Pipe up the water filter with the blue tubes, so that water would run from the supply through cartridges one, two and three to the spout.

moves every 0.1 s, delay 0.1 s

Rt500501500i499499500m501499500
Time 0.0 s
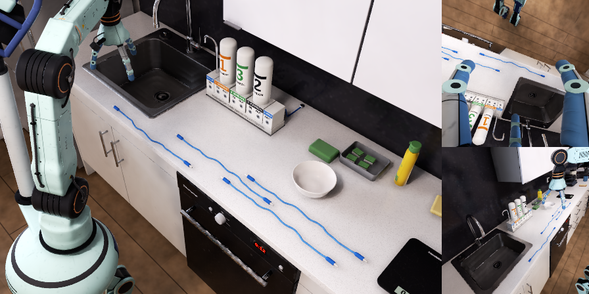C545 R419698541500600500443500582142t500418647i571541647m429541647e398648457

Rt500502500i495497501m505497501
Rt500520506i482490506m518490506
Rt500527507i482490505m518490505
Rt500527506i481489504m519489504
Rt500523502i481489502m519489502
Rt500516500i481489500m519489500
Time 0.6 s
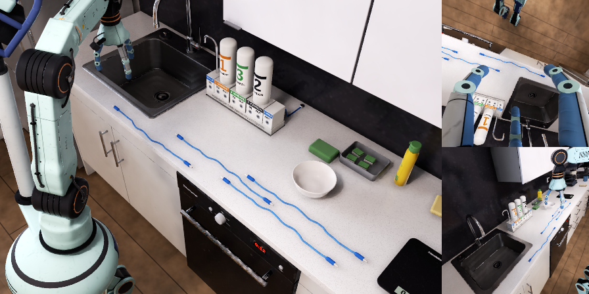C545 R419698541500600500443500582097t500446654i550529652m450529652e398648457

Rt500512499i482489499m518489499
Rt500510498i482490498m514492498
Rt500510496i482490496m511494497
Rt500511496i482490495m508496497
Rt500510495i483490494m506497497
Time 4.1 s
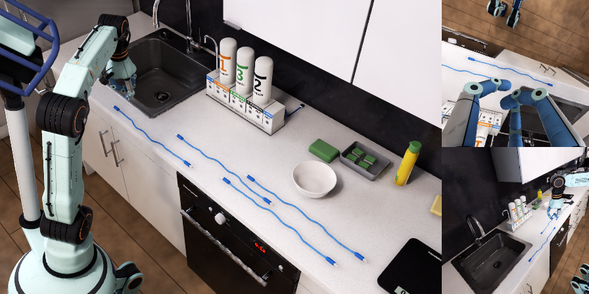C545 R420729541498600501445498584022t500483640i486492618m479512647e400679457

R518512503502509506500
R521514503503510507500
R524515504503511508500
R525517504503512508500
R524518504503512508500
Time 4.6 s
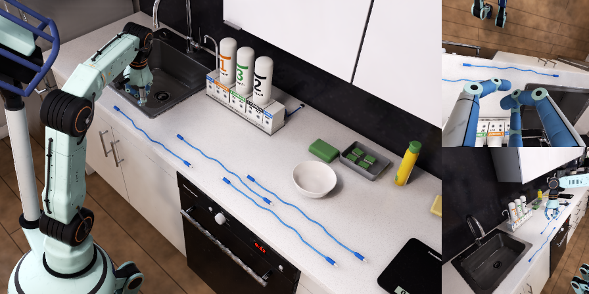C545 R432737543485599507464487592022t500483640i486492618m479512647e403680461

R524518504503512508500
R524517504503512508500
R524517504503512507500
R524518503503512508500
R524517503503512508500
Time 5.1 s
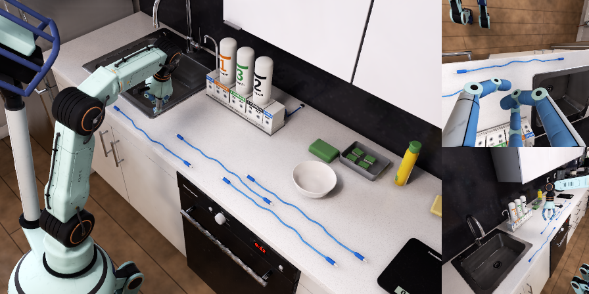C545 R444746545473595518488478597022t500483640i486492618m479512647e409682465

R524517503503512508500
R523518503503512508500
R524518503504512508500
R525517503504512508500
R524516503503512507500
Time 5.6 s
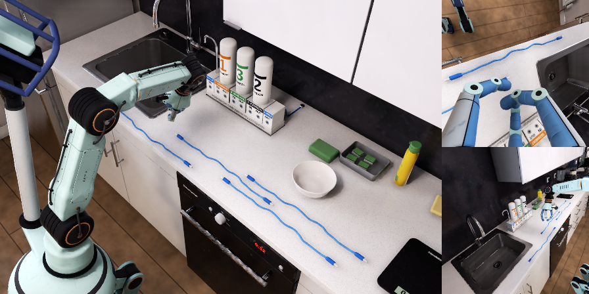C545 R457755547463588531514472595022t500483640i486492618m479512647e417687469

R522515504503511507500
R519514503503509506500
R516511502502508505500
R512507502501506504500
R506504501
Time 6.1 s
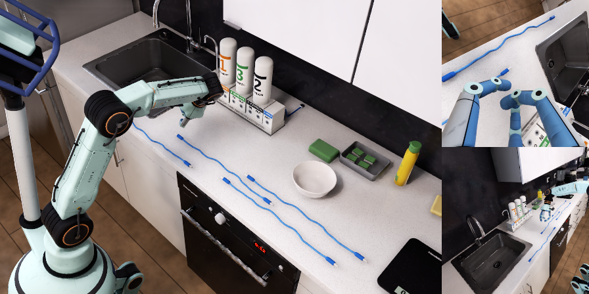C545 R467761549460582540532471590022t500483640i486492618m479512647e425691472

hold
hold
Rt500498500
hold
hold
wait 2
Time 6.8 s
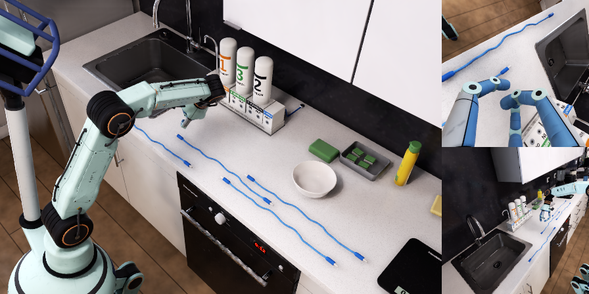C545 R467762549460582541532471590024t500481640i486492618m479512647e425691472

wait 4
Ri505503509
hold
Ri504503508
Ri503502507
Ri503502506
hold
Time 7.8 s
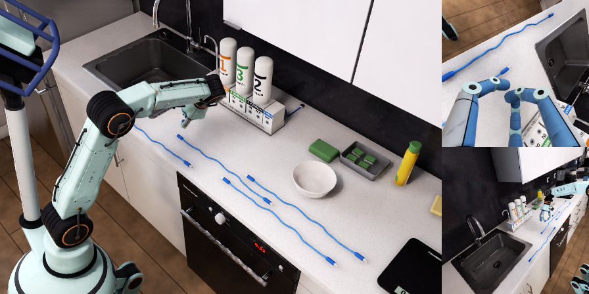C545 R467762549460582541532471590019t500481640i492495630m479512647e425691472

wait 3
Rt500498502
Rt500497504
Rt500496504
Rt500506503i506503507
Rt500513500i514508511
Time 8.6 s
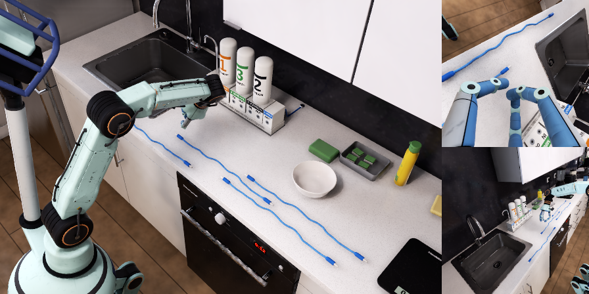C545 R467762549460582541532471590020t500478644i493496632m479512647e425691472

Rt500522490i515508511
Rt500523486i513508507
Rt500522486i513507505
Rt500518489i513505504
Rt500516490i511504503
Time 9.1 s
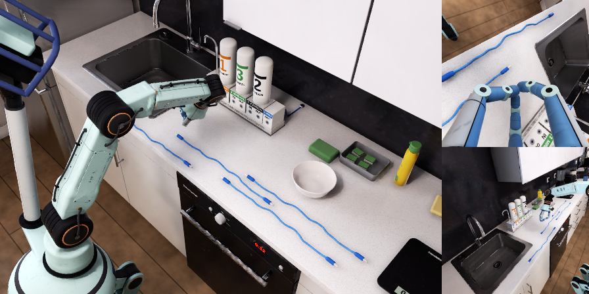C545 R467762549460582541532471590015t500507632i512509645m479512647e425691472

hold
Rt500505496i504502501
Rt500501497
Rt500500497
Rt500500497
